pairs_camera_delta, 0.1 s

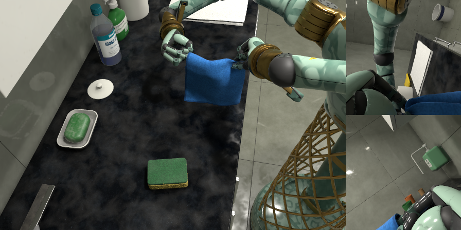R 43 -131 751, 70 57 -43, -71 49 -50, 0, tips 18 38 68, 14 40 105, 5 37 62. L 146 -118 729, -43 23 87, -22 91 -35, 0, tips 11 -34 104, 14 -49 106, 6 -38 53. Camera 724, -7 -59 -81

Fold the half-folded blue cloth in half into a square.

R: position x=+1 y=+0 z=+0 rotation rx=-0.1 ry=-0.2 rz=-0.4 thumb thumb_x=-1 thumb_y=+0 thumb_z=+0 index index_x=+0 index_y=+0 index_z=+0 middle middle_x=+0 middle_y=+0 middle_z=+0 | L: position x=+0 y=+0 z=+0 grip=+1 thumb thumb_x=+2 thumb_y=-9 thumb_z=-3 index index_x=+1 index_y=+9 index_z=-3 middle middle_x=+0 middle_y=+0 middle_z=+0
